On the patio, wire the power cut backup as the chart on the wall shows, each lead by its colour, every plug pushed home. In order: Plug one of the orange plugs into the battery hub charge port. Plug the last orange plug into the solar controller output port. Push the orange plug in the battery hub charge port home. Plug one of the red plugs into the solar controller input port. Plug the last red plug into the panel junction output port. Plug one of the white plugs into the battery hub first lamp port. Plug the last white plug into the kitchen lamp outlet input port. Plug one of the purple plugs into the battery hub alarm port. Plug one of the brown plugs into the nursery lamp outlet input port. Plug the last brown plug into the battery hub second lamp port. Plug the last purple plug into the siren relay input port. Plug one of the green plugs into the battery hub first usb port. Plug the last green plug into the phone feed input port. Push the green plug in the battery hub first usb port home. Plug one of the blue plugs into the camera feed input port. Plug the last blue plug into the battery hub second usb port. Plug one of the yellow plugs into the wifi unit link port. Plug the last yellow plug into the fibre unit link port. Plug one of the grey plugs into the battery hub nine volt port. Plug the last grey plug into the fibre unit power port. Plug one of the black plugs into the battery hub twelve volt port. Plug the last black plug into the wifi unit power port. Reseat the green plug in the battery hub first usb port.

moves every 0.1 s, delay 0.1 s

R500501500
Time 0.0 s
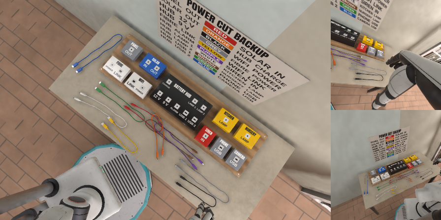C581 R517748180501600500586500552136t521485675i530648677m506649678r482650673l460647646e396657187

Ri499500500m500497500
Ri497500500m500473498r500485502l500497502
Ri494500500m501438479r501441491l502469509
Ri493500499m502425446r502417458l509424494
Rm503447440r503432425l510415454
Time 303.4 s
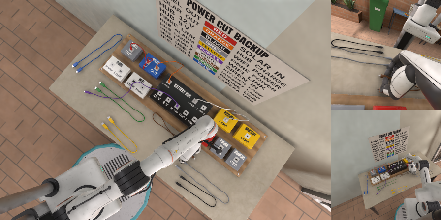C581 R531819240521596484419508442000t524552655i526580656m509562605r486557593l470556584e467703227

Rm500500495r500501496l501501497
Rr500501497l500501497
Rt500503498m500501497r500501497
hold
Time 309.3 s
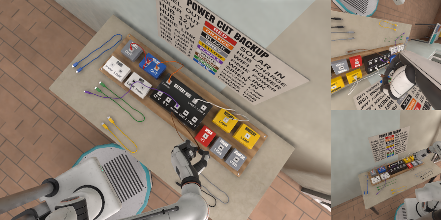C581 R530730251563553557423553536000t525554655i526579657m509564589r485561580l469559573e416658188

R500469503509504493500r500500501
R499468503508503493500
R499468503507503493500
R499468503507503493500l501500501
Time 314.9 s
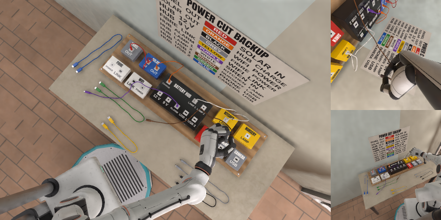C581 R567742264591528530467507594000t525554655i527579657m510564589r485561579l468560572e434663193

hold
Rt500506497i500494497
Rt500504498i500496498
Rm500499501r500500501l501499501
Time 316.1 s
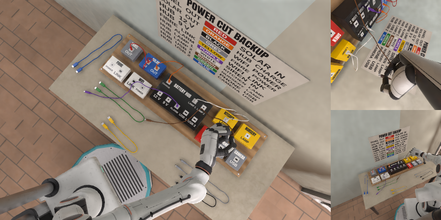C581 R567742265591528530468506594000t524554655i526579657m510563590r486560581l469559573e435664194

R520522502500502502500
R523525501501502502500m500500501l501500501
R524526501501502502500t500505497i501495497l501500500
R525525502501503502500t500506497i501494497m500500499r500501499
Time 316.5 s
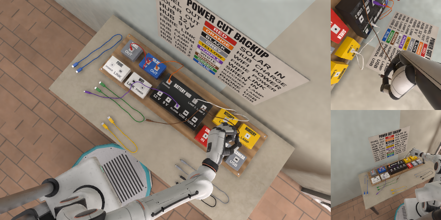C581 R576751265591531527470505595000t524554655i526579657m510563591r486560581l469559574e444668196

R525524502501503501500t500507497i501493497l500501499
R523524502500503501500t501508496i502492496m500501499
R524525502500503501500t501509496r500500499
R525524502501502500500
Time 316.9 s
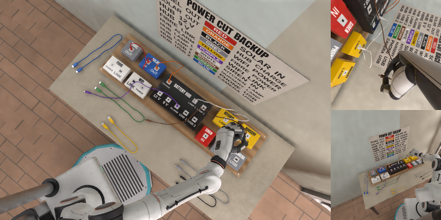C581 R587762266592533523474504597000t524554655i526579657m510564590r486561580l469560573e455676199

R525525500501502500500m500500499
R523527499501502500500
R520529499501502500500
R517530498
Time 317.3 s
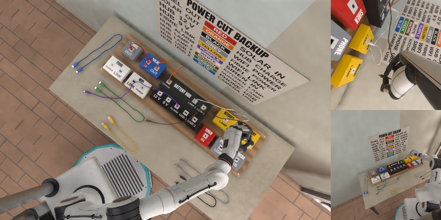C581 R598773267592534521477503597000t524554655i527579657m510564589r486561580l469560572e465686201

R515529498500501499500
R513527498
R510522498
R507515498
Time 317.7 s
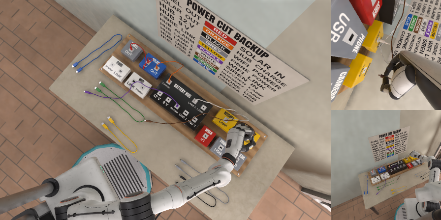C581 R604785266592534519478503598000t524554655i527579657m510564589r486561580l469560572e473696203

R503509498t501507497
Rt501505498i500495497
Rt501504498m500500501
Rm500500502l501499501
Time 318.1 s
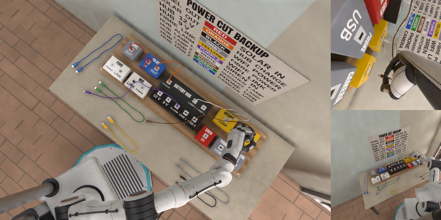C581 R606788266592533520478502598000t524554655i526579657m510564589r486561580l469560572e475700203

Rr500500501
hold
hold
hold
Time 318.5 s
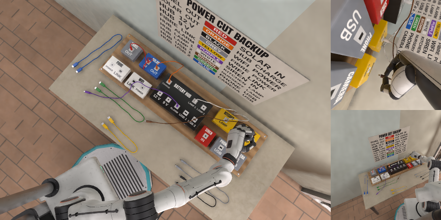C581 R606788266592533520478503598000t524554655i526579657m510564590r486561581l469559573e475700203

hold
hold
R500502500
R500503500500500501500
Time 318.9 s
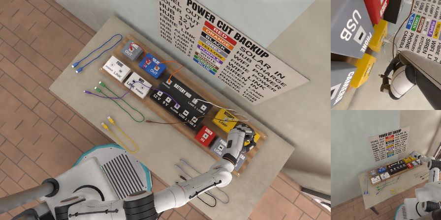C581 R606788266592533520478503598000t524554655i526579657m510564590r486561581l469559573e475700203

R499506500501500502500
R499508500501500503500
R499510499501500503500
R499509499500500503500
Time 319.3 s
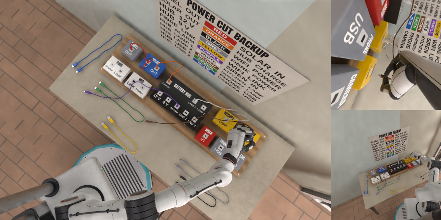C581 R606791266591536520478501598000t524554655i526579657m510564590r486561581l469559573e476701203

R499510500500500503500
R500511500501500504500
R500511500501500504500
R500509499501500503500
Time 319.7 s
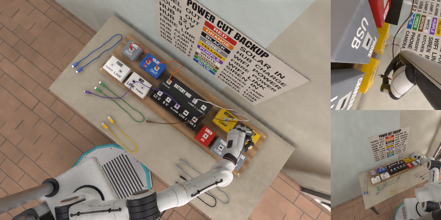C581 R606796266589541520478499598000t524554655i526579657m510564590r486561581l469559573e477703203

R499506500
R499504500500500501500
hold
hold
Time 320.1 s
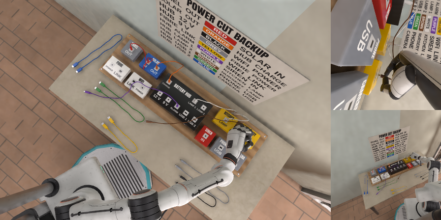C581 R606798266588543520478498598000t524554655i526579657m510564590r486561581l469559573e478705203

hold
R499501499
hold
R500502499
hold
R499503499
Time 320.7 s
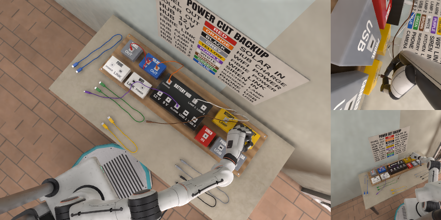C581 R606798266588543520478498598000t524554655i526579657m510564590r486561581l469559573e478705203

hold
R499503500
hold
R499502500
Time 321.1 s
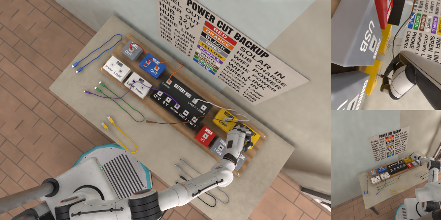C581 R606799266588543520478498598000t524554655i526579657m510564590r486561581l469559573e479705203

hold
R499502500
R500502500
R500503499
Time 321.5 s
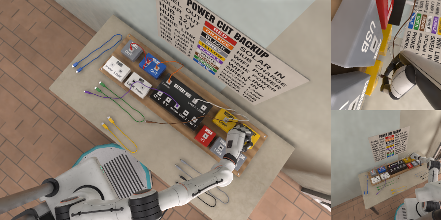C581 R606799266588543520478498598000t524554655i526579657m510564590r486561581l469559573e479706203

hold
R499500500t501505498
Rt501506498i501494497r500500499
Rm500500499l500501499
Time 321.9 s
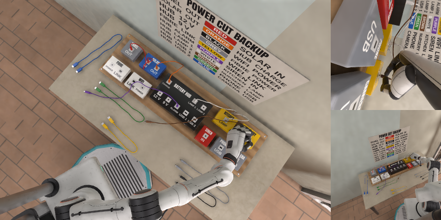C581 R606799266588543520478498598000t524554655i526579657m510564590r486561581l469559573e479706203

hold
Rr499501499
hold
Rt501505497i501495497m500500499
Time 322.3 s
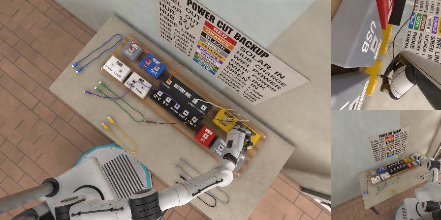C581 R606799266588543520478498598000t524554655i526579657m510564590r485561580l468560572e479706203

R500502499t501504498m499500500
R500503499m500500501r500499501l501499501
R500505498
Rt501505498
Rt501506497i501494497r500500499
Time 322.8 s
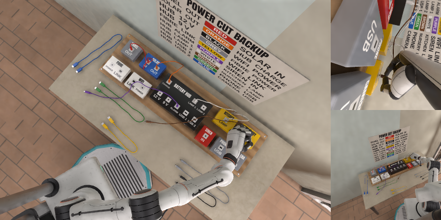C581 R606799266588543520478498598000t524554655i526579657m509564590r485560581l469559573e479706203

R499504499i501493497m500500499r500501499
Rt501507497l500501499
R499504499t502508497i502492496r500501499
Rt502509496i502491495
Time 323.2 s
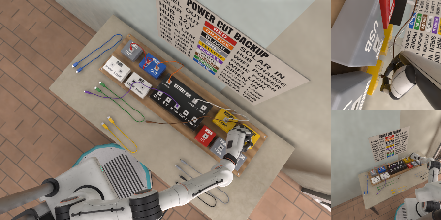C581 R606800265588543520478498598000t524554655i526579657m510564589r486561580l469559573e479706203

hold
hold
hold
R499504499t502511495i502489494
R499506499t503515493i503485492
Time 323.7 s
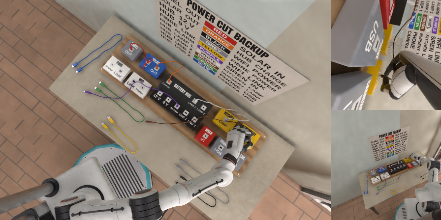C581 R606800265588543520478498598000t524554655i526579657m510564589r486561580l468560572e479706203

R499507499
R498507499t502515492
R498507499i501484491
R499508498
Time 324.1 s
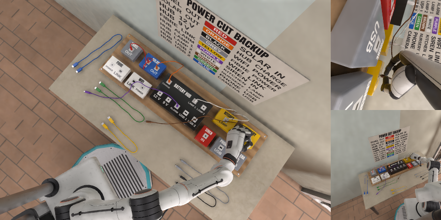C581 R606800266588543521478498598000t523556654i528579658m510564589r486561580l468560572e479707203

hold
R499507498
R499507499
R499508499
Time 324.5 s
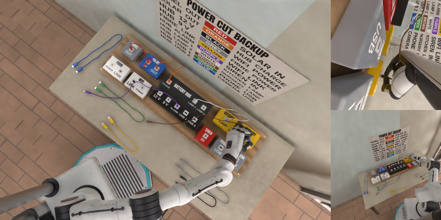C581 R606801266588543521478498598000t522556654i526580658m510564589r486561580l468560572e479707203

hold
hold
R499509498
hold
